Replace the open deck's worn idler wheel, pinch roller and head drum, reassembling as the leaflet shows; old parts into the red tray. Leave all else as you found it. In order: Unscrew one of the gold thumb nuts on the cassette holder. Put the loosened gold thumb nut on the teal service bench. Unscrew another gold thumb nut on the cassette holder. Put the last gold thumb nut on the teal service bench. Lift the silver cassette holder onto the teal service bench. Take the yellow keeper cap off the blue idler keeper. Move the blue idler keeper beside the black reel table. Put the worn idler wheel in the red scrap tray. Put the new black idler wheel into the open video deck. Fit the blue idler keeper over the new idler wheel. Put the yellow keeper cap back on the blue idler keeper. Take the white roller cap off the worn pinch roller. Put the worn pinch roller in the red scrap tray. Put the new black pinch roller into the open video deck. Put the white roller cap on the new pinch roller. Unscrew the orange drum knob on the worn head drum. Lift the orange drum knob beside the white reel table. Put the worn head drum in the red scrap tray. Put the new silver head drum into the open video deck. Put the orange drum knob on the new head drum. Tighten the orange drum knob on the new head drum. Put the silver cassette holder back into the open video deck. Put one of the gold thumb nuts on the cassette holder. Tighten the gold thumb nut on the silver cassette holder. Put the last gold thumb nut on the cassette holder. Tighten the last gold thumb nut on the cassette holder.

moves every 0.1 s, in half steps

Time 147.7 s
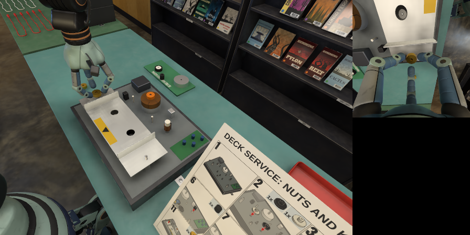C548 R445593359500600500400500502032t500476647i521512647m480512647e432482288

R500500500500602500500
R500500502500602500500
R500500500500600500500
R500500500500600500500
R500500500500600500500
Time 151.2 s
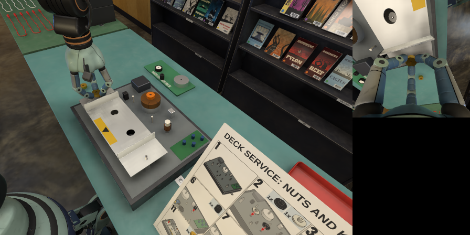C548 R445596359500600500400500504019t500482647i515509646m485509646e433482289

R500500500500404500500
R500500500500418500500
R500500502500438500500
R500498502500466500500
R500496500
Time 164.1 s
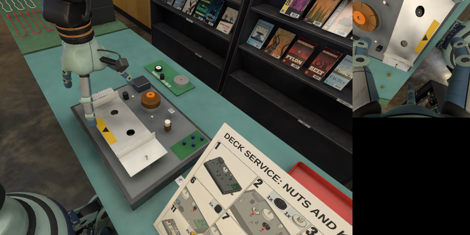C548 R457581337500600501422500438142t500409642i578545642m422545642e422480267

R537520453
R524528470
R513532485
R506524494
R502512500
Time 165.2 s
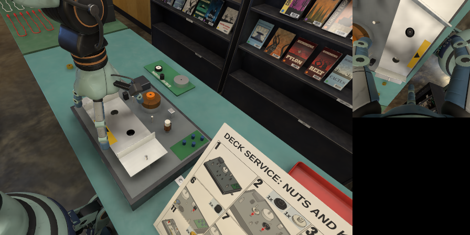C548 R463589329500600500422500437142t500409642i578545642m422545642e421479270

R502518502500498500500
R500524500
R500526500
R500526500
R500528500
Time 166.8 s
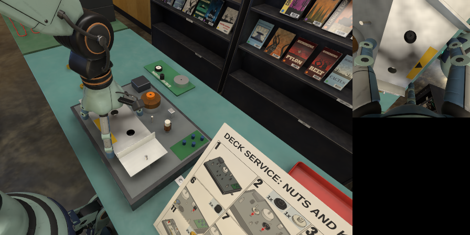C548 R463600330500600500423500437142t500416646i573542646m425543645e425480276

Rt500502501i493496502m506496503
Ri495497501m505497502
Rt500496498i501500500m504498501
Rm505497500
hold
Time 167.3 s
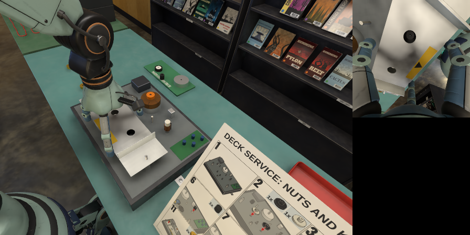C548 R463600330500600500423500437142t500414644i570541646m433540647e425480276

Rt500505503i498498501m501499501
Rt500511504i492495503m505496503
Rt500516506i484490505m514491505
Rt500519505i477486505m522486505
Rm520487504
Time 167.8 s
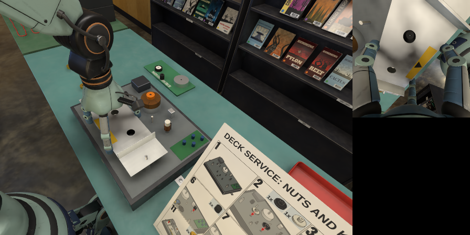C548 R463600329500600500423500437126t500422648i556538650m444538650e425480276

Rt500518503i487487502m512487502
Rt500519503i495486501m505486501
Rt500518503i498485501m502485501
Rt500517504i499484501m502484501
Rt500517504i499483501m501483501
hold
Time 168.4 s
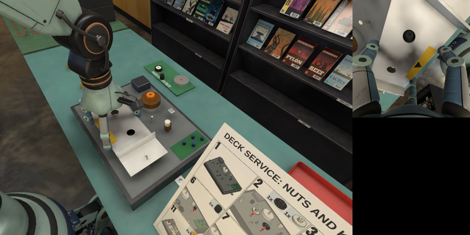C548 R462600329500600500423500437123t500421647i554536650m447536650e425480276

Ri500484501m500484501
hold
Rt500519504i501484500m499484500
hold
Ri502483500m498483500
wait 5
R502500502
R502498500t500521504
R502496502
R502494502
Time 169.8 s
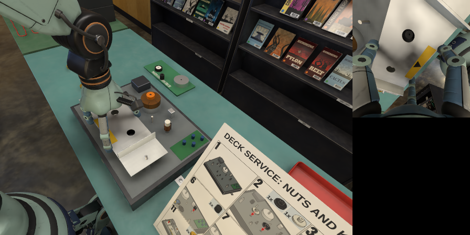C548 R462600329500600500423500437124t500421647i555535650m445534650e425480276

R502492502
R502492502
R502504504t500513500i482491499m518491499
Rt500508499i481492499m519492499
Rt500507498i482493498m518493498
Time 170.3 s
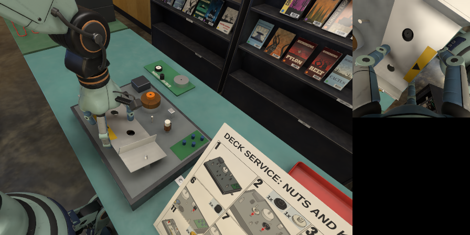C548 R462599329501600500423500437093t500442650i545528649m455528649e424480275

R504502502t500511497i485491497m515490497
Rt500515497i485489496m515488496
Rt500518496i483487495m517487495
R504500506
R504498506t500502500i500496500m500496500
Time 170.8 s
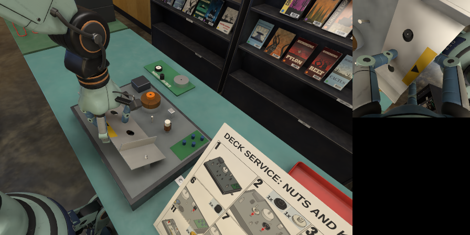C548 R462599329501600500423501437057t500460645i528521644m472520644e424480274

R506494506t500495501i509501502m491502502
R507492508t500480501i524510502m476510502
R507492508t500494501i512503501m488503501
R506492506t500487500i519506499m480506499
R504494504t500495500i514502499m486502499
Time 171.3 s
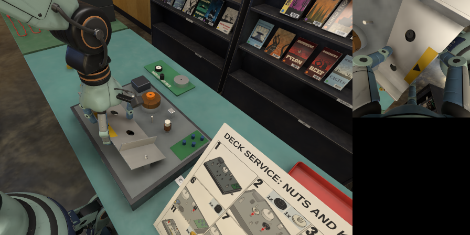C548 R463597329501600500423500437091t500445647i543530647m456530647e424480274

R504496506t500482499i527509497m474509497
R504496506t500495500i521505498m480504498
Rt500486500i532510494m468510494
R504498502t500481498i539514487m464513488
Ri530513487m471513488
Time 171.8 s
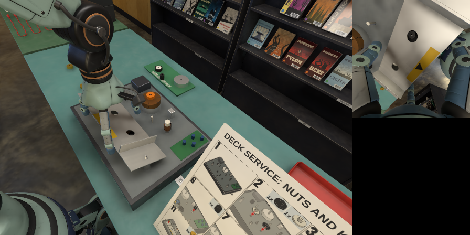C548 R463597330500600500423500437142t500421646i581544641m419544641e424480275

Rt500489498i507504498m493504498
Ri491497506m509497505
Ri486495508m514495508
Rm510497505
Rt500496497i499500499m501501499
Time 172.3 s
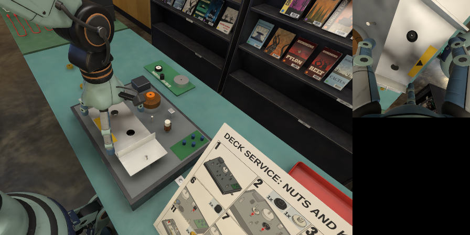C548 R463597330500600500423500437142t500414645i576543644m424543644e424480275

Rm498502498
Ri502502498
hold
hold
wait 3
R496504498t500501501i501500500m501499501
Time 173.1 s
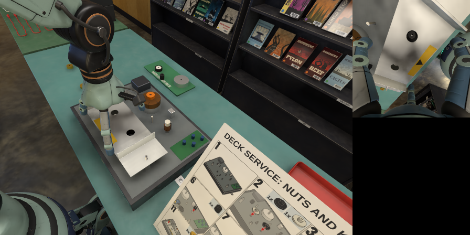C548 R463597330500600500423500437142t500410642i577545642m422545642e424480275

R494510496t500505503i496497502m506496503
R496512496t500502502i498499502m502499502
R500514498t500504501i496498502m505497502
R500514500t500501500i499500501m500500501
R500510500t500504502i495497503m506497503
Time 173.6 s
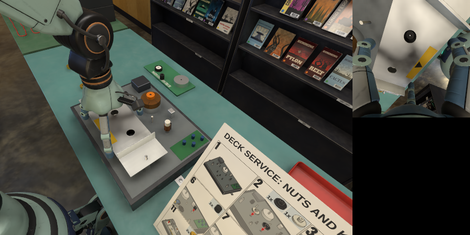C548 R463600330500600500423500437142t500415644i575543644m426542644e425480276

R500506500t500499501i500500501m499501500
R500502500500502500500t500505502i493496503m508496503
Rt500498499i502501499m498501499
Ri502501499
Rm495502498
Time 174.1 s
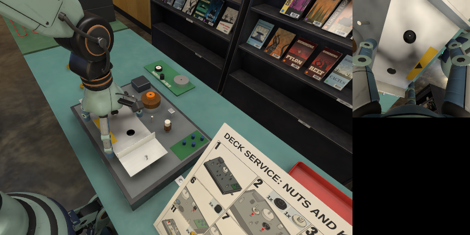C548 R463601330500600500422500437142t500415645i573542645m428542646e426480277

Rt500503501i501500500m503498501
Rt500509504i492495504m511493505
Rt500505502i495497502m504498502
Rt500504502m504497502
Rt500510502i490494503m513492503
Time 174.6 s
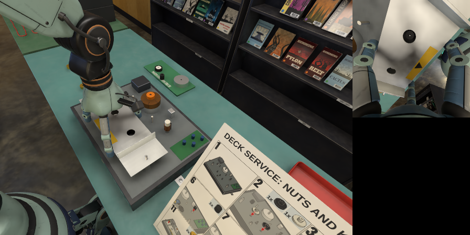C548 R462601330500600500422500437142t500420647i569540647m432540647e426480277

Rt500518504i480489506m523486505
Rt500521504i477486505m526484504
Rt500522503i481486504m518484502
Rt500524503i491486502m508483501
Rt500521503i497485502m503482501
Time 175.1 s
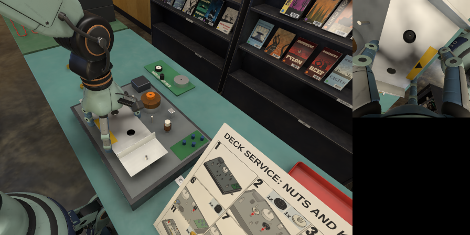C548 R463601330500600500422500437120t500423647i552537651m450537650e426480277

Ri499484501m501481500
Ri501484501m499481500
Rt500518504i506487500m493485500
Rt500514503i511493499m490490499
Rt500511503i512496498m489494499
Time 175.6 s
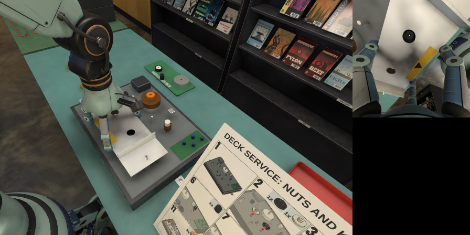C548 R462601329500600500422500437127t500421646i559537650m444537649e426480277

Rt500508503i511499498m490497499
Rt500508502m493496499
Rt500514504i500494501m499492501
Rt500520503i489487503m510485502
Rt500524504i482482504m517480503
Rt500524504
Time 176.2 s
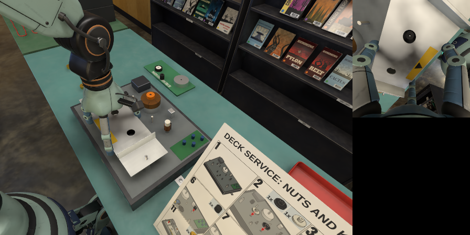C548 R462601330500600500422500437129t500423647i561537650m442537649e426480277

Rt500523504i488483503m513481502
Ri493484502m509481502
Ri495484501m507480501
hold
Ri497484501m505480501
hold
Rt500525504i498484501m504480501
hold
Ri500484501m503479501
hold
R502498500
R502496500
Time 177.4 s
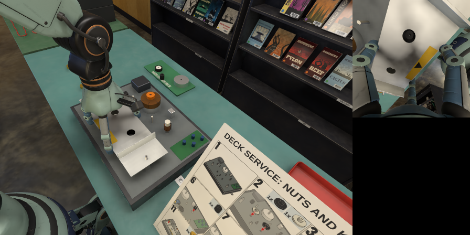C548 R462601329500600500422500437126t500421647i558535651m444536649e425480277

R502496502
R502494502
hold
hold
Rt501527504i498485501
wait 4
R502496500
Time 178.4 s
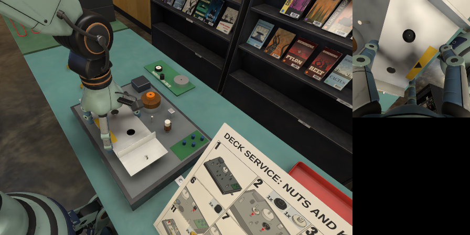C548 R462600329500600499422500437126t500422647i558535651m444536649e425480276

R500496500
R500494500
R502492500
R500492500
R500492500
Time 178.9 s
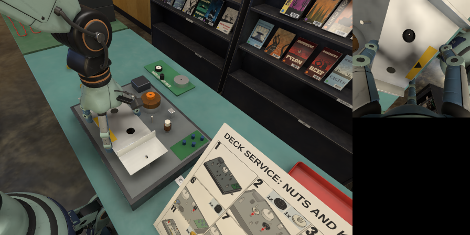C548 R462599329500600499422500437126t500421647i558535651m444535649e425480275

R500492500
R500492500
R500490500
R500488502
R500488502
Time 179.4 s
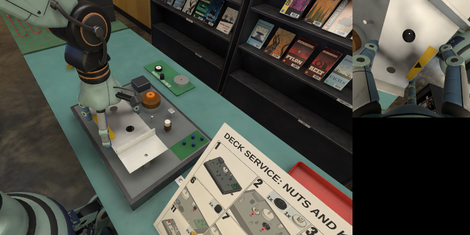C548 R462596329500600499422500437126t500421646i558535651m443535649e424479274

R500488500
hold
hold
hold
R500498500
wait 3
R500496500
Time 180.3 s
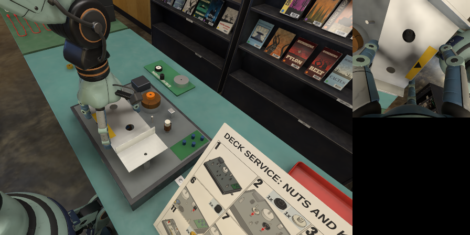C548 R462595329500600500422500437126t500421646i558535651m443535649e423479273

R500490500
R498482500
R498478502
R495474508
R487470519
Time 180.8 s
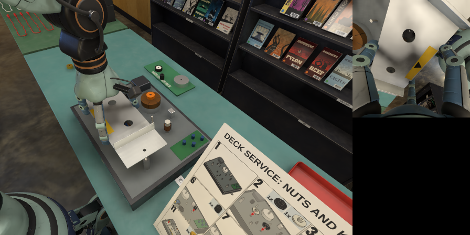C548 R462590330500600500422500437126t500421646i558535651m443535649e421479270

R478480530
R469492540
R463498547
R461498549
R459500551
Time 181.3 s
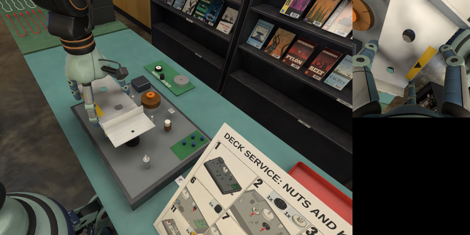C548 R453588341501600499422500437126t500421646i558535651m443535649e426480272

R457500551
R457500551
R457498551
R457498551
R457498553
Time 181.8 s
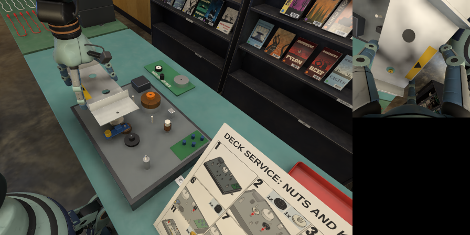C548 R441588355501600499422500437126t500421646i558535651m443535649e431481282

R459500551
R459500549
R457500551
R457498553
R457498553
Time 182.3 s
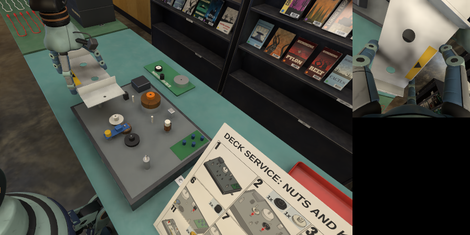C548 R430588369501600499422500437126t500421646i558535651m443535649e432483294

R455498551
R455498551
R457498549
R457500549
R459500549
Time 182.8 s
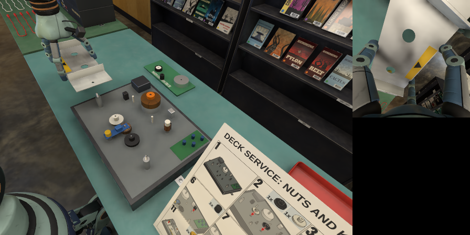C548 R418588383501600499422500437126t500421646i558535651m443535649e429487307

R459498551
R459498549
R459498551
R459500553
R461506551
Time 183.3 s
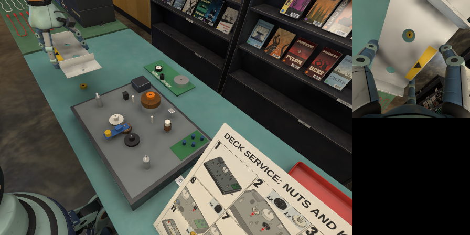C548 R407587397500600499422500437126t500421646i558535651m443535649e424492319

R463516547
R470532536
R480548527
R491558517
R499560508
